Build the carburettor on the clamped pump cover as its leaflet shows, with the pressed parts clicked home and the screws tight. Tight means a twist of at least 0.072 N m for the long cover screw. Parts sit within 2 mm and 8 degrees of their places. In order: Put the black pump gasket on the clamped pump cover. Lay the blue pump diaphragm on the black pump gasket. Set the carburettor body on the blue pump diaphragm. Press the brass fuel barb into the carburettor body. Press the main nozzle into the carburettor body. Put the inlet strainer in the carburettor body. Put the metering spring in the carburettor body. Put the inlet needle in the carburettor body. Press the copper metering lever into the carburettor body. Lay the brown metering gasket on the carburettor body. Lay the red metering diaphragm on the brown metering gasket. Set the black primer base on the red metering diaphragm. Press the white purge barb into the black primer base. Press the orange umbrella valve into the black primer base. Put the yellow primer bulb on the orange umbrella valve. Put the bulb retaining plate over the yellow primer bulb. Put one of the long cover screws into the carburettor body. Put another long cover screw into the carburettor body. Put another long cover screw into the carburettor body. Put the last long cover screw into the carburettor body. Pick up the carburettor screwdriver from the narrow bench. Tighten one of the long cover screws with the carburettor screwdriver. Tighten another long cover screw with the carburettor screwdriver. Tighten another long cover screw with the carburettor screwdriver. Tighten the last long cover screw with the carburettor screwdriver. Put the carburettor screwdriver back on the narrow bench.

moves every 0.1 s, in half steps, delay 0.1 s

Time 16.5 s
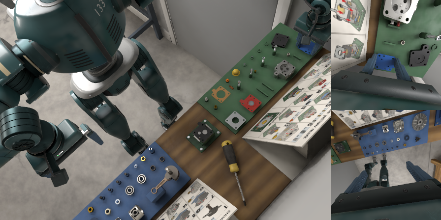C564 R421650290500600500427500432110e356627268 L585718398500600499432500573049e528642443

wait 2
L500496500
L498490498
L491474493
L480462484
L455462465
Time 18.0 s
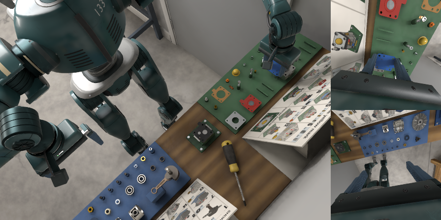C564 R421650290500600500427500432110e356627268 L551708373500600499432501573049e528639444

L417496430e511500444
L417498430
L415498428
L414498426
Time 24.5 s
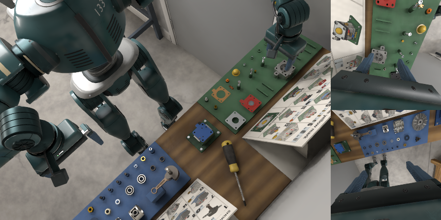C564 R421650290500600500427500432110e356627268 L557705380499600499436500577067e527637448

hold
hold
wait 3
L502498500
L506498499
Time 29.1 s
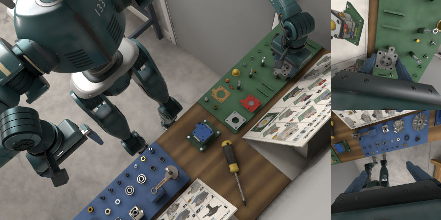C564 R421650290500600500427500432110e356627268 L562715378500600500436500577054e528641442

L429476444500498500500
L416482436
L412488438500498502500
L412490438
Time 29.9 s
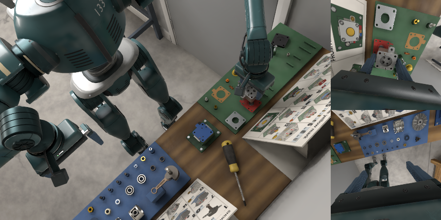C564 R421650290500600500427500432110e356627268 L531708354500600500434500575054e531642428

L410494438500498500500
L414490438
L414490436498498502500
L416492436
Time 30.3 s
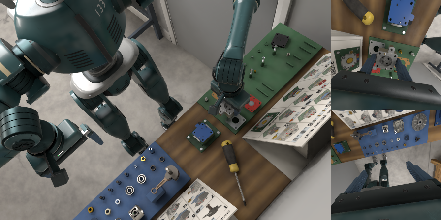C564 R421650290500600500427500432110e356627268 L512706340500600500433500574054e530642413

L420496439500498500500
L433498450500498500500
L449502460
L469504478
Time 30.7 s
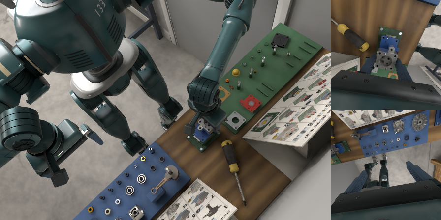C564 R421650290500600500427500432110e356627268 L496705328500600500432500573054e526644396

L487506490
L498504496
hold
hold
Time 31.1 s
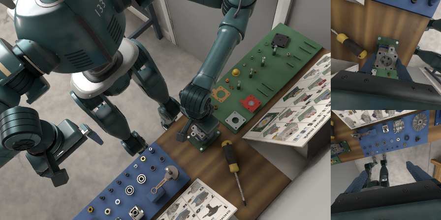C564 R421650290500600500427500432110e356627268 L492706325500600500431500573054e524645392

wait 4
L500500498
L500502498
L500506498
L500512500
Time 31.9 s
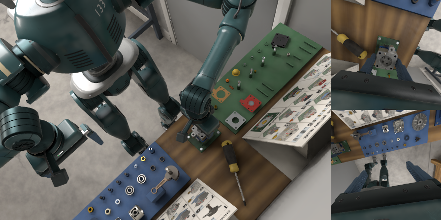C564 R421650290500600500427500432110e356627268 L492707324500600500431500573054e524645392

L500514500
L500510500
L500506500
hold
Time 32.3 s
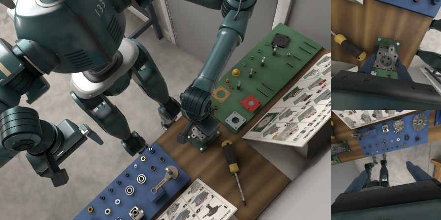C564 R421650290500600500427500432110e356627268 L492709324500600500431500573054e524646392

hold
hold
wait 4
L500500500500500498515
L500500500500500498509
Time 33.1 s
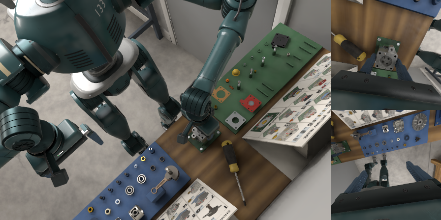C564 R421650290500600500427500432110e356627268 L492709324500600499431501573059e524646392

L500500500500500500500
L500500500
L500498500
L500494500
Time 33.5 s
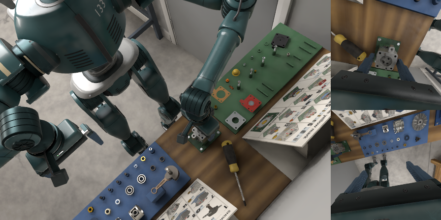C564 R421650290500600500427500432110e356627268 L492709324500600499431500573063e524646392

L503482506
L506464513
L516462532
L529478557
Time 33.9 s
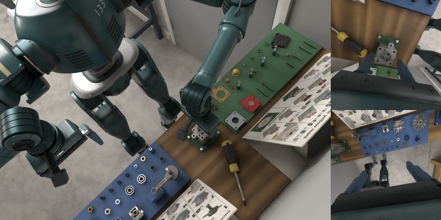C564 R421650290500600500427500432110e356627268 L493703327500600499431501573063e526643395

L539502576
L542520581
L535534572
L525540553
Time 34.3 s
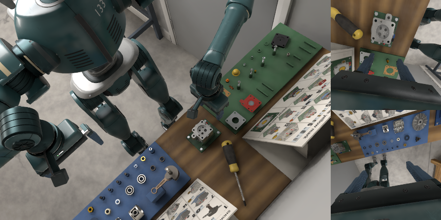C564 R421650290500600500427500432110e356627268 L500705342500600499431501573063e529643408

L516536530
L506524515
L502512504
hold
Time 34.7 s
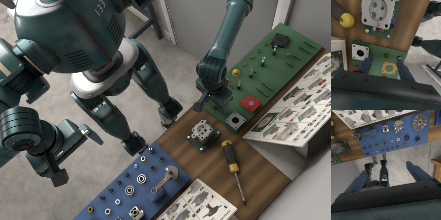C564 R421650290500600500427500432110e356627268 L503712347500600499432501573063e530646417

L500502500
hold
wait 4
L500500500500500500463
hold
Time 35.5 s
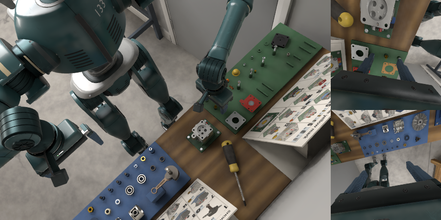C564 R421650290500600500427500432110e356627268 L503712347500600499431500573061e530646417

hold
hold
hold
hold
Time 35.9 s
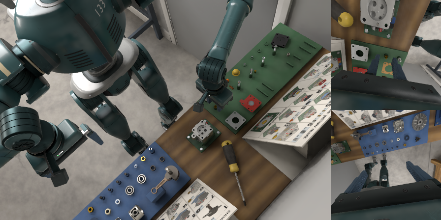C564 R421650290500600500427500432110e356627268 L503712347500600499431500573029e530646417

hold
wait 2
L498504500
L498508500
L498516500
